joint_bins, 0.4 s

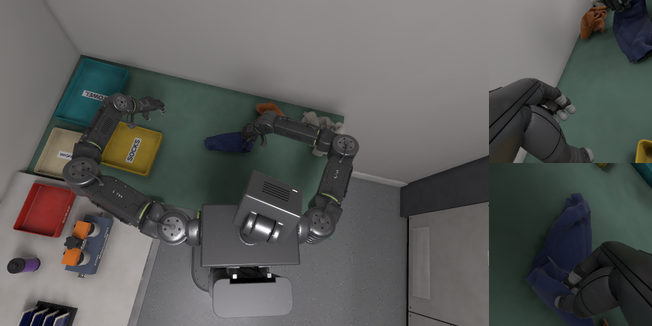R joints 79 34 -98 98 82 -56 -9, 479 -62 53, -8 -26 -96, 27 92 -27, 3, tips 13 28 105, 17 45 106, 3 43 105, -10 39 102, -23 40 92. L joints 93 66 -108 80 132 -50 -64, 553 347 132, 5 -7 -100, -54 84 -9, 45, tips 13 -10 104, 18 -68 105, 3 -68 105, -10 -68 102, -23 -70 92. Torso joints 714. Base. Camera 6 103 1213, 30 -11 -95, -2 -99 11

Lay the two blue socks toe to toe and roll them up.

141 80 115 88 141 89 125 0 128 128 128 128 128 128 128 128 128 128 128 128 128 128 128 129 128 128 128 128 128 129 143 128 128 128 128 128 128 128 128 128 128 128 128 128 128 128 127 128 128 128
